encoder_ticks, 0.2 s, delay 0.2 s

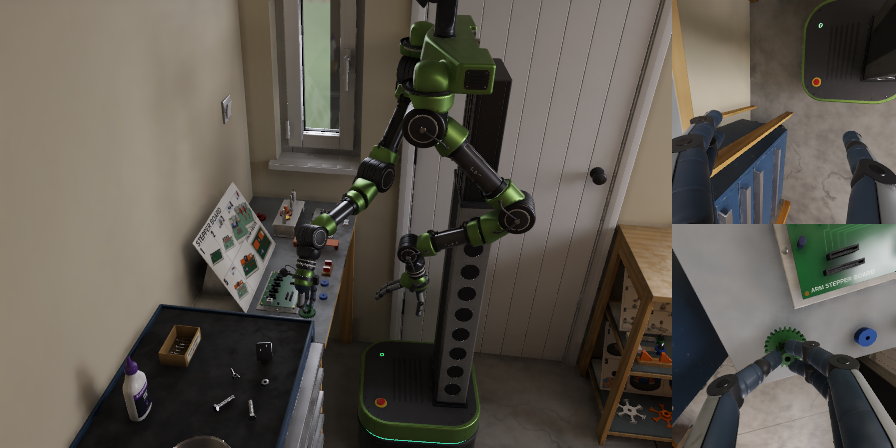R joints -56 32 51 15 -49 154, 412 307 866, -1 -6 -100, -25 -97 6, 3, tips 0 -10 146, 12 10 146, -12 11 147. L joints -9 -54 120 4 -83 0, 114 203 813, 38 -11 -92, -92 8 -39, 126, tips 0 75 145, 12 -74 147, -12 -74 147. Torso joints 728. Base. Camera 201 1791 2083, 7 -85 -52, -100 -8 0
1410,2417,2623,2219,1493,3804,3,0,-10,146,12,10,146,-12,11,147,1951,1429,3415,2094,1107,2048,126,0,75,145,12,-74,147,-12,-74,147,728,0,0,2048

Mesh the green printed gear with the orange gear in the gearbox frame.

1479,2286,2927,2173,1325,3885,0,0,0,141,12,3,143,-12,3,144,1949,1429,3415,2094,1107,2050,126,0,75,145,12,-74,147,-12,-74,147,728,0,0,2048
